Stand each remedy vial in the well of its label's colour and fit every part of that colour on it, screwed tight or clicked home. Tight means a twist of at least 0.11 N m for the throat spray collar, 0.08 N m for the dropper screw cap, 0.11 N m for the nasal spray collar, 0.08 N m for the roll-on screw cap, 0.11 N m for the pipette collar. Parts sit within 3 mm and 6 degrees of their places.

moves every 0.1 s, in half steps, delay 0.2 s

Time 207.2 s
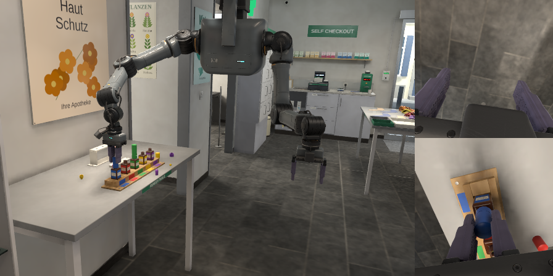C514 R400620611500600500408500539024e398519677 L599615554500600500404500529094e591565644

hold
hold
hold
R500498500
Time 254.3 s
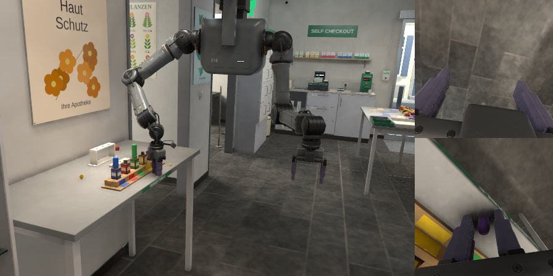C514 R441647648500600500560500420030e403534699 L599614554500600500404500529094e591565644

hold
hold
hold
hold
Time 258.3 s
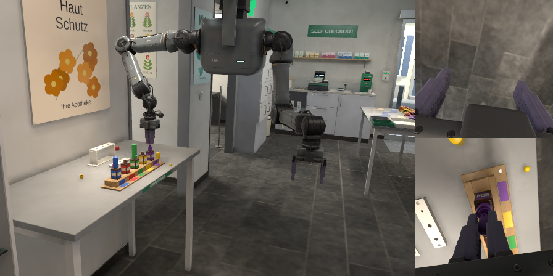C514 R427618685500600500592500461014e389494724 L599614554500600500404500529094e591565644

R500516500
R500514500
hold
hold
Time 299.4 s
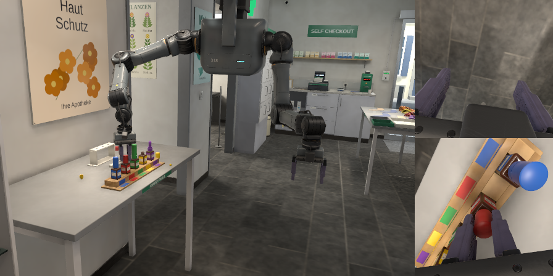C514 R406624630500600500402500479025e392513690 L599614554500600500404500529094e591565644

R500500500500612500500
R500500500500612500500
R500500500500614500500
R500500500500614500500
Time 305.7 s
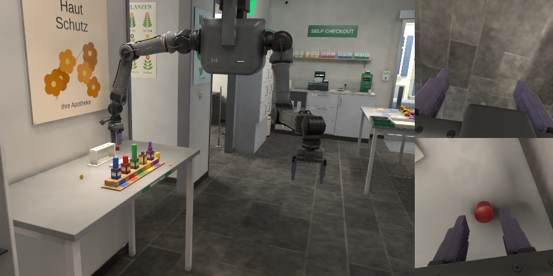C514 R364637753500600500422500563046e392499733 L599614554500600500404500529094e591565644

R500508500500470500500
R500506500500466500500
R500506500500466500500
R502508501500466500500
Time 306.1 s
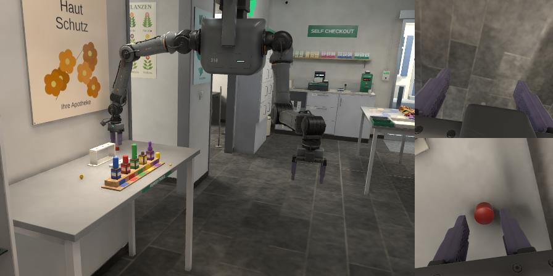C514 R364639753500600500414500551046e392500733 L599614554500600500404500529094e591565644

R500508500500464500500
R500510500500466500500
R499520502500478500500
R501530502
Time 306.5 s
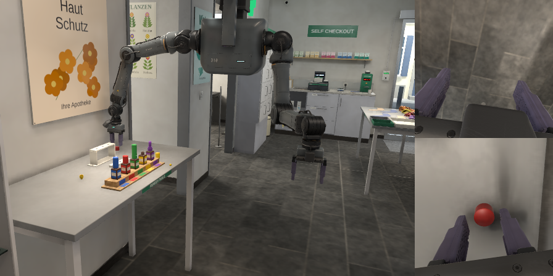C514 R364641753500600500403500522046e393503733 L599614554500600500404500529094e591565644

R502528501
R501518498
R498508499
hold
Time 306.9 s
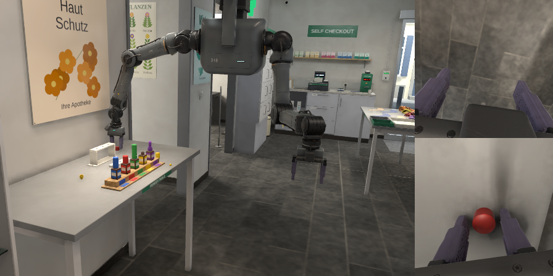C514 R364646753500600500401500516046e395508734 L599614554500600500404500529094e591565644

hold
R500500500500500500460
R500500500500500500460
R500500500500500500460
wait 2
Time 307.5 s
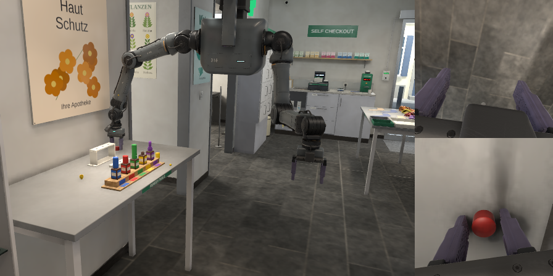C514 R364647753500600500401500516046e395509734 L599614554500600500404500529094e591565644

R500500500500500500464
hold
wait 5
R501490496
R504478487
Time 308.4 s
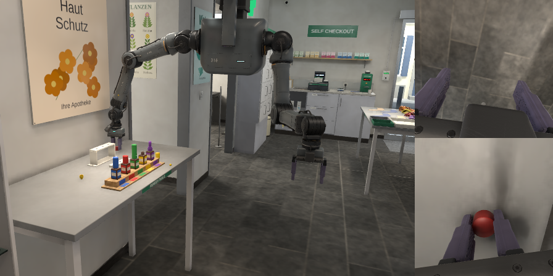C514 R364647753500600500401500516029e395509734 L599614554500600500404500529094e591565644

R509464467500504500500
R517454449500508500500
R524448432500512500500
R527444422501520498500
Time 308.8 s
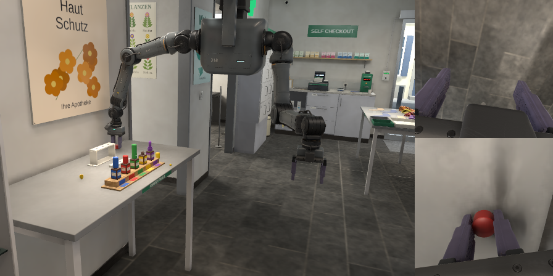C514 R365641748500600500402500518029e392499731 L599615554500600500404500529094e591565644

R528444417501526498500
R531446415501530498500
R531454413500532500500
R530462409500532500500
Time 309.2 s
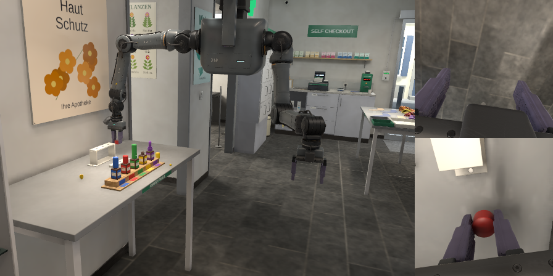C514 R371628731500600500406500534029e389483727 L599615554500600500404500529094e591565644

R533474406499532498500
R534484404499532498500
R535488402500532500500
R535490400502532501500
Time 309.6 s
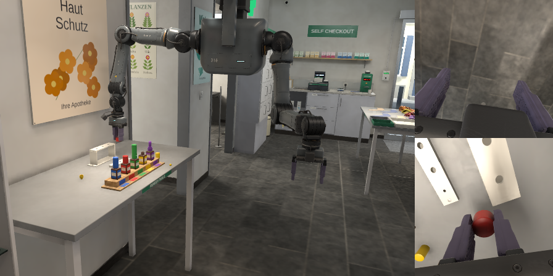C514 R378621710500600500417500556029e388478725 L599614554500600500404500529094e591565644

R535490402500532500500
R535490402500532500500
R535490402500532500500
R535490402500532500500
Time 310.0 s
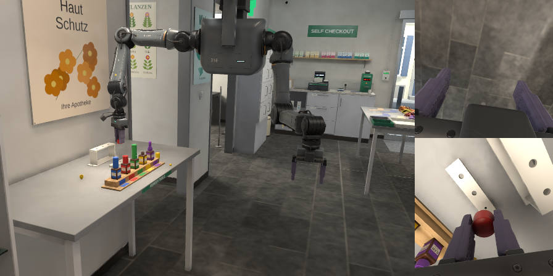C514 R386618689500600500434500575029e388484725 L599614554500600500404500529094e591565644

R533490401500532500500
R533490401500532500500
R535490402500532500500e507576460
R535490402500530500500e511576449
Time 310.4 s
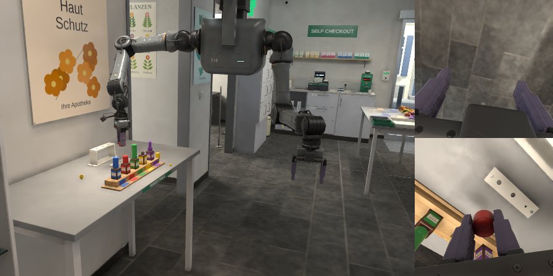C514 R394616667500600500454500589029e389499721 L599615554500600500404500529094e591565644

R533488399500528500500e513572439
R534490404502522501500
R531494413502516501500
R528500425500510500500
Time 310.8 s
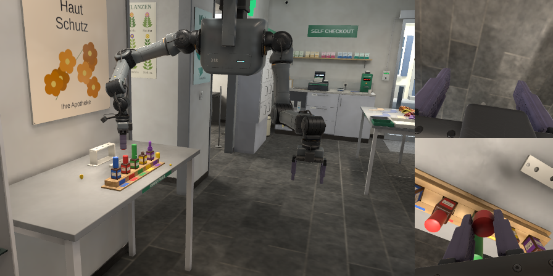C514 R401614645500600500475500597029e392515708 L599614554500600500404500529094e591565644

R518508451
R510514474
hold
hold
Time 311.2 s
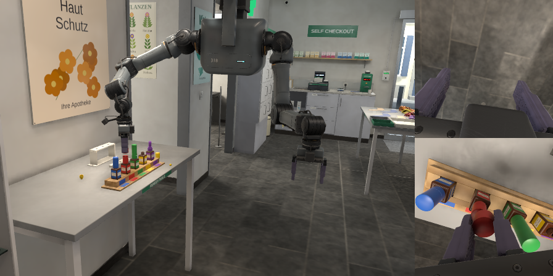C514 R406614631500600500481500598029e395522698 L599614554500600500404500529094e591565644

hold
R500500500
hold
hold
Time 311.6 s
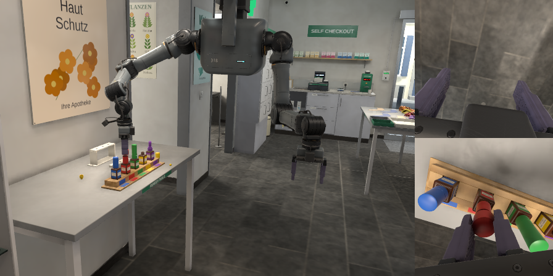C514 R406615630500600500481500598029e395523698 L599614554500600500404500529094e591565644

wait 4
R500502500
R498504499
R500508500
R500510500
R500512500
R500512500
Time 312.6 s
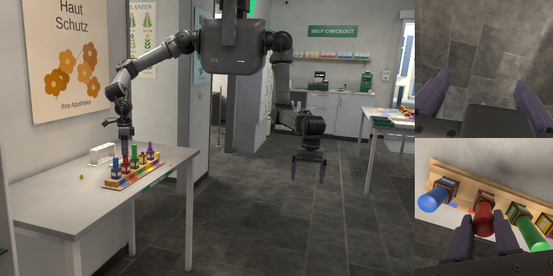C514 R406616630500600500481500598029e396523698 L599614554500600500404500529094e591565644

R500510500
R500510500
R500510500
R500510500
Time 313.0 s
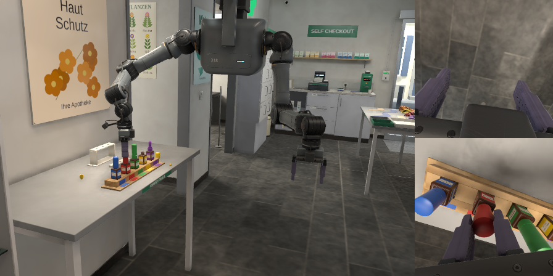C514 R406618630500600500481500598029e396524698 L599614554500600500404500529094e591565644

R500512500
R500512500
R500510500
R500510500
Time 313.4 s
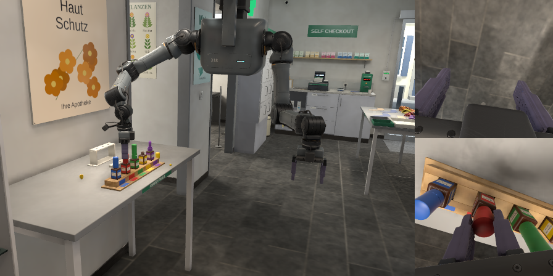C514 R406621630500600500481500598029e397525697 L599614554500600500404500529094e591565644

R500512500
hold
hold
R502508501
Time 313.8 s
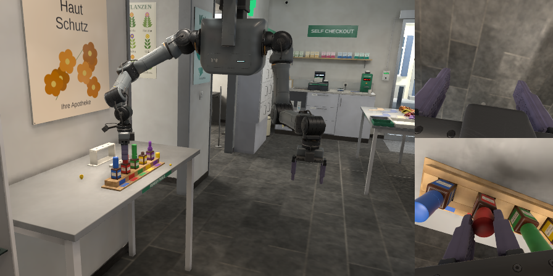C514 R406622630500600500481500598029e397525697 L599615554500600500404500529094e591565644

R502504501499502502515
R500502500500502500511
R500502500500500500500
hold
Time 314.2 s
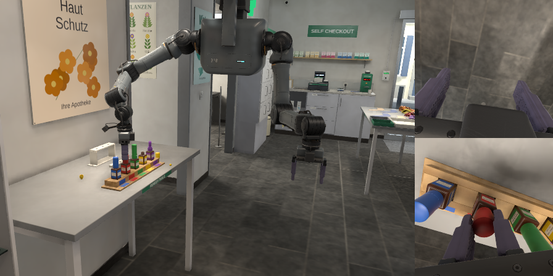C514 R406622630500600500482500598029e397525697 L599615554500600500404500529094e591565644

hold
hold
R500498500
R500488500500502500500
R500476500501504498492
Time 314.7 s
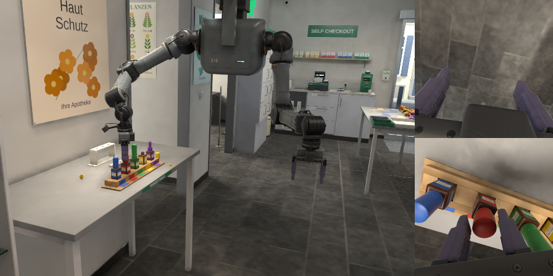C514 R406622630500600500481500598040e397526697 L599614554500600500404500529094e591565644

R498464499501512498500
R492460500499522496500e486474504
R473476500500538492500e486472504
R452498501499554487500
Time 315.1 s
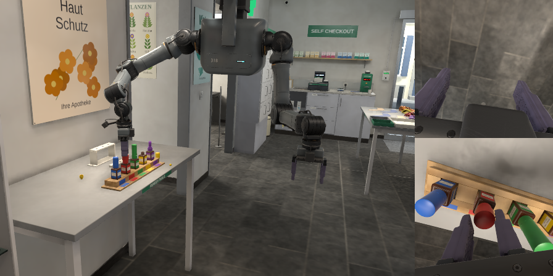C514 R406616630501600500488500599032e396524698 L599614554500600500404500529094e591565644

R438518499496570484500
R428534498495584482500
R421538494492590483500
R421538492488590484500
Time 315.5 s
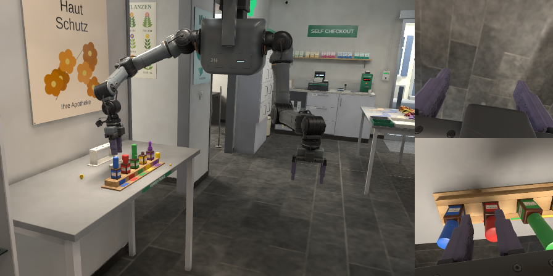C514 R392618630512599494542500591032e394521700 L599614554500600500404500529094e591565644

R421540494485590487500
R418540495482592489500
R414540494481592493500
R414540494480588496500
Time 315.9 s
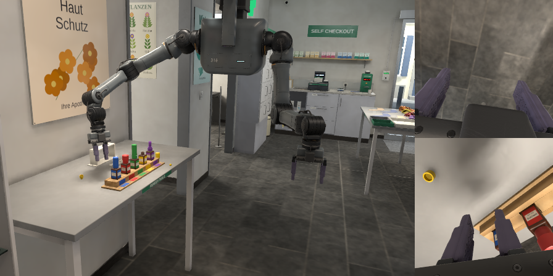C514 R377625628513597478586500551032e396524702 L599614554500600500404500529094e591565644

R421540494484572499500
R432540497489552503500
R453532497493530504500
R477524500
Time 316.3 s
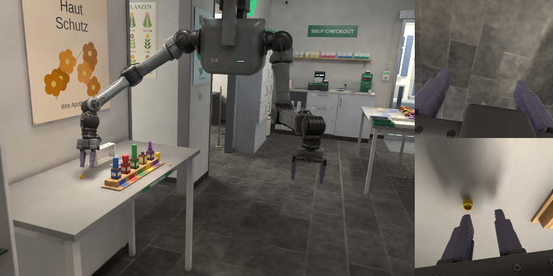C514 R359634627498592462600499493032e400531704 L599615554500600500404500529094e591565644

R492514498499502502500
hold
hold
hold
